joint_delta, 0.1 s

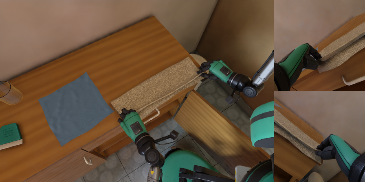R joints 18 117 -104 132 120 81 -13, 188 -525 826, 47 -30 -83, 68 -47 56, 0, tips 16 41 125, 21 53 126, 2 50 125, -12 47 121, -28 49 109. L joints 60 6 -91 90 -17 -41 77, 459 -249 823, 41 -41 -82, -57 58 -58, 0, tips 10 -44 122, 18 -55 126, 2 -58 126, -12 -49 122, -28 -50 110. Torso joints 233. Camera 372 -41 1518, 11 -42 -90, -97 -24 -1

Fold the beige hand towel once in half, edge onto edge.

R504471482483482553497500t503533482i499479490m502491495r500500500l500501499 L444517519508365518557500t510474487i501518491m503512494r500500500l500500500
